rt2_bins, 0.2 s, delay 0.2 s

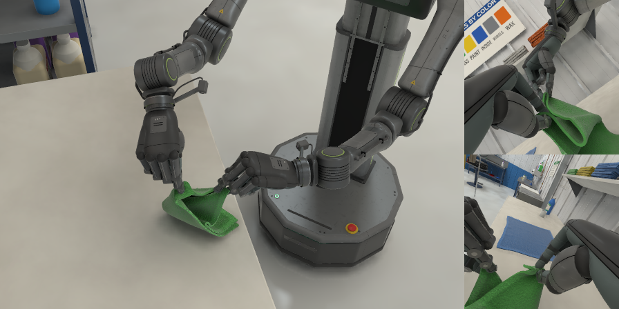R 868 -125 197, 20 33 -92, 85 41 33, 0, tips 11 48 146, 19 64 148, 8 54 74, -12 51 66, -26 49 61. L 812 -52 167, 52 -59 -61, -35 50 -79, 0, tips 18 -45 148, 20 -62 150, 7 -54 75, -12 -51 67, -26 -50 61. Camera 1467 323 1120, -59 -32 -74, -48 87 1

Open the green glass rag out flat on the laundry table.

0 145 126 147 126 111 111 255 128 128 128 128 128 128 128 128 128 128 128 128 128 128 128 142 136 152 128 133 140 255 128 128 128 128 128 128 128 128 128 128 128 128 128 128 128
